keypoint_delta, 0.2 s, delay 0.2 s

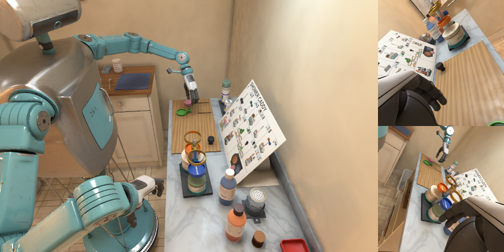R -130 535 305, 0 100 1, 46 -1 89, 85, tips 15 -3 124, 22 97 125, 4 97 125. L -8 671 1010, 0 100 -1, -48 1 88, 38, tips 15 -20 124, 21 -74 125, 4 -74 125. Base. Camera 787, -2 65 76, 100 3 0

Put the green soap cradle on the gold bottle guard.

R500500500498500496502500504t500500500i500500500m500500500 L487551529506500508494500493t500499500i500500500m500500500 B500500500
